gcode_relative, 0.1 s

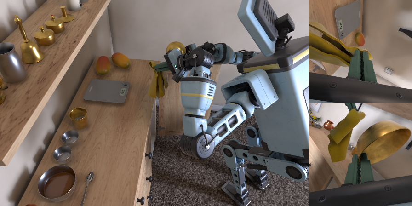R 473 307 976, -2 99 13, 71 -7 70, 4. L 393 508 1067, 80 32 -50, 47 19 86, 3. Camera -258 1027 1687, 56 -43 -71, -61 -79 0

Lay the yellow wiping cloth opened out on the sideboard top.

T1 G91 G1 X1.6 Y2.4 Z4.0 A0.6 B0.0 C-0.4 S0.0
T2 G91 G1 X0.3 Y4.2 Z-2.5 A0.0 B0.0 C2.5 S0.0
